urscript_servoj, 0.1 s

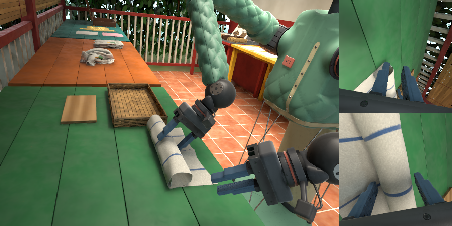R joints 116 -3 -128 102 -115 59 29, 763 205 840, 65 -2 -76, 76 -3 65, 66. L joints 66 85 -74 118 80 -27 -85, 743 454 904, 72 -43 -54, 47 -28 84, 22. Torso joints 554. Camera 986 750 1226, -32 -84 -44, -95 31 11
servoj([2.0220, -0.0547, -2.2346, 1.7751, -2.0117, 1.0370, 0.5061]) # right
rq_move(102) # right
servoj([1.1492, 1.4841, -1.2854, 2.0633, 1.3892, -0.4701, -1.4762]) # left
rq_move(204) # left
set_torso([0.554])

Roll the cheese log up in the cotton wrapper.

servoj([2.0222, -0.0367, -2.2111, 1.7629, -1.9155, 1.0215, 0.4198]) # right
rq_move(69) # right
servoj([1.1491, 1.4833, -1.2855, 2.0624, 1.3893, -0.4703, -1.4764]) # left
